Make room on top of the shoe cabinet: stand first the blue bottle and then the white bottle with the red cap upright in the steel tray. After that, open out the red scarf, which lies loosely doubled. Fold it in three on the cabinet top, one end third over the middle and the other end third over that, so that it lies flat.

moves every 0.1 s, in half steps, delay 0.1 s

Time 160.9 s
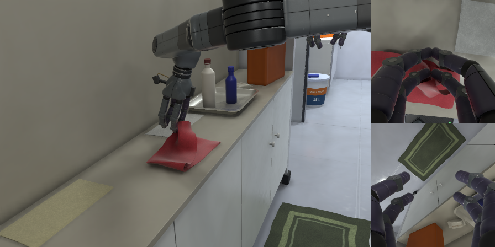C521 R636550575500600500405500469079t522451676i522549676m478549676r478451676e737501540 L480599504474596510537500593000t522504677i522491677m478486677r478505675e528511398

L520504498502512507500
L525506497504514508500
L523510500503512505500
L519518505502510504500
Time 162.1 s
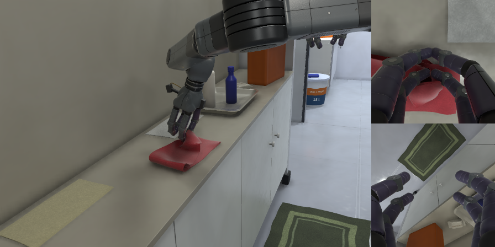C521 R636550575500600500405500469079t522451676i522549676m478549676r478451676e737501540 L487609506470594516548500588000t522504677i522491677m478486677r478505675e529511398

hold
hold
hold
hold
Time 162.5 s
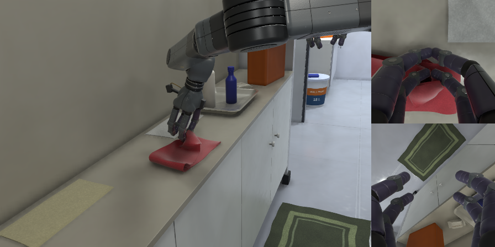C521 R636550575500600500405500469079t522451676i522549676m478549676r478451676e737501540 L487609506470594516548500587000t522504677i522491677m478486677r478505675e529511397

hold
hold
hold
hold
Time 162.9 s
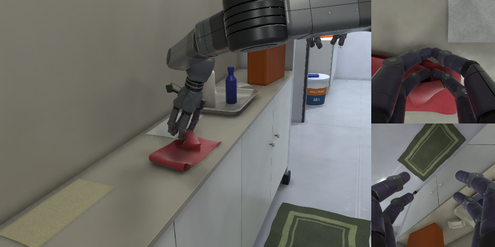C521 R636550575500600500405500469079t522451676i522549676m478549676r478451676e737501540 L487609506470594516548500587000t522504677i522491677m478486677r478505675e529511397

hold
hold
hold
hold
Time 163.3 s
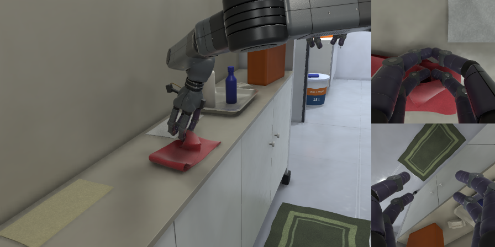C521 R636550575500600500405500469079t522451676i522549676m478549676r478451676e737501540 L487609506470594516548500587000t522504677i522491677m478486677r478505675e529511397

hold
hold
hold
hold
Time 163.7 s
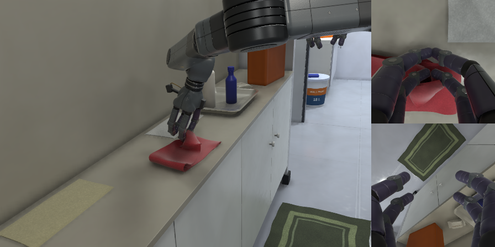C521 R636550575500600500405500469079t522451676i522549676m478549676r478451676e737501540 L487609506470594516548500588000t522504677i522491677m478486677r478505675e529511397

hold
hold
hold
hold
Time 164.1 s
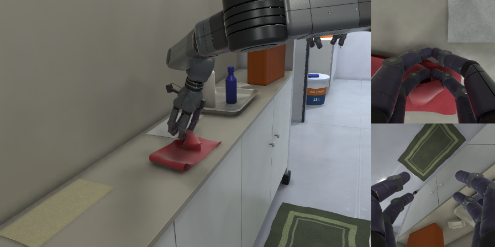C521 R636550575500600500405500469079t522451676i522549676m478549676r478451676e737501540 L487609506470594516548500587000t522504677i522491677m478486677r478505675e529511397

hold
hold
hold
hold
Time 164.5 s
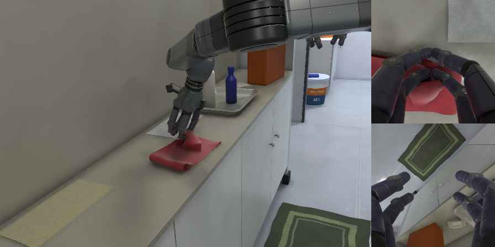C521 R636550575500600500405500469079t522451676i522549676m478549676r478451676e737501540 L487609506470594516548500587000t522504677i522491677m478486677r478505675e529511397

hold
hold
hold
hold
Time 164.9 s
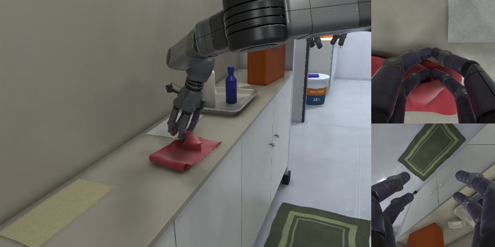C521 R636550575500600500405500469079t522451676i522549676m478549676r478451676e737501540 L487609506470594516549500587000t522504677i522491677m478486677r478505675e529511397

hold
hold
hold
hold
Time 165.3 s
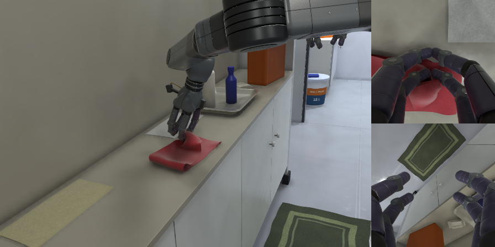C521 R636550575500600500405500469079t522451676i522549676m478549676r478451676e737501540 L487609506470594516548500587000t522504677i522491677m478486677r478505675e529511397

hold
hold
hold
hold
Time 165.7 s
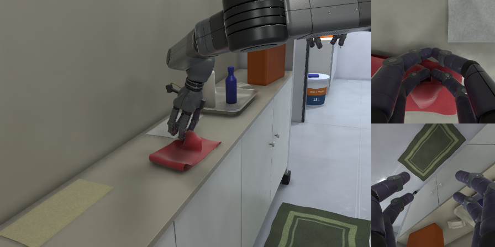C521 R636550575500600500405500469079t522451676i522549676m478549676r478451676e737501540 L487609506470594516548500587000t522504677i522491677m478486677r478505675e529511397

hold
hold
hold
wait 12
L501492498501502498500
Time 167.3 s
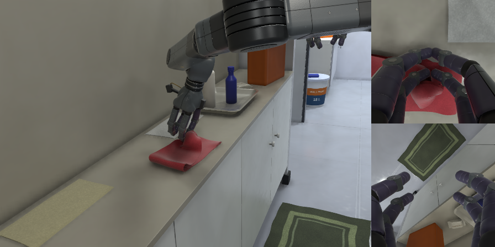C521 R636550575500600500405500469079t522451676i522549676m478549676r478451676e737501540 L487609506470594516548500587000t522504677i522491677m478486677r478505675e529511397

L502484497500504497500
L502478494
L503476492497504498500
L504478495
